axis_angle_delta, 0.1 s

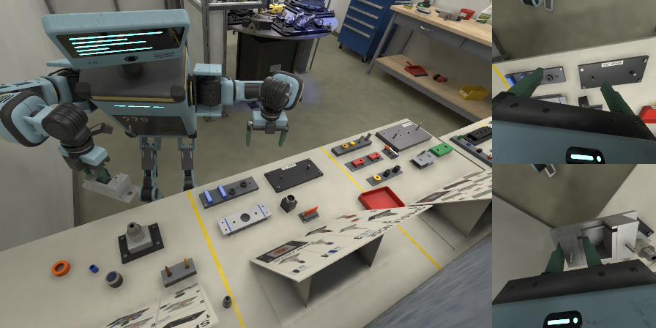R 445 -78 144, 0 -1 -100, 37 93 -1, 33. L 300 454 161, 0 -1 -100, -1 100 -1, 110. Base. Camera 931 294 734, -67 11 -73, 7 99 8

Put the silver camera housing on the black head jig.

right position: -1.3 1.2 -0.8; rotation: 0.14 0.03 0.99 3.5; gripper: 0.0
left position: 0.0 0.0 0.0
